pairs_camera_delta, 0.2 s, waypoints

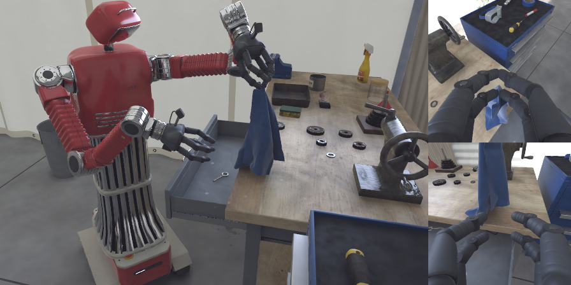R -17 21 1036, 92 36 15, -3 45 -89, 35, tips 18 -26 147, 18 26 146, -18 26 146, -18 -26 146. L 139 -177 955, 34 89 -32, -90 20 -40, 0, tips 18 3 148, 18 -7 149, -18 -9 147, -18 7 147. Camera 744, 1 -89 -45

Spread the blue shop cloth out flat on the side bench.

R: position x=+1 y=+2 z=+1 rotation rx=+0.1 ry=-0.2 rz=-0.1 grip=+1 thumb thumb_x=+0 thumb_y=+0 thumb_z=+0 index index_x=+0 index_y=+0 index_z=+0 middle middle_x=+0 middle_y=+0 middle_z=+0 ring ring_x=+0 ring_y=+0 ring_z=+0 | L: position x=-2 y=+5 z=-6 rotation rx=-0.2 ry=+0.1 rz=-0.1 thumb thumb_x=+0 thumb_y=-18 thumb_z=-10 index index_x=+0 index_y=+27 index_z=-15 middle middle_x=+0 middle_y=+25 middle_z=-13 ring ring_x=+0 ring_y=-25 ring_z=-14
